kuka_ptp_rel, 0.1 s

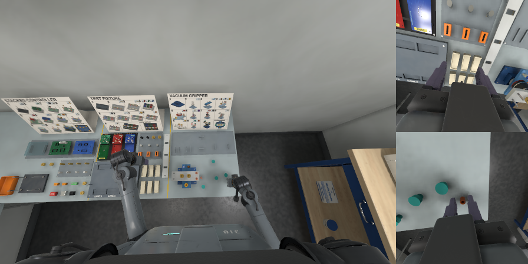R joints -36 9 -9 99 -4 -62 16, 166 -228 24, 0 0 -100, 1 -100 0, 28. L joints -18 -7 21 111 -1 -91 -21, 299 349 155, 0 0 -100, 0 -100 0, 71. Torso joints 726. Base. Camera 212 -2 980, 31 -1 -95, -3 -100 0

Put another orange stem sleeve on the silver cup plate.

R: PTP_REL {A1 0.20, A2 -0.04, A3 0.06, A4 -0.41, A5 -0.07, A6 0.22, A7 -0.02}
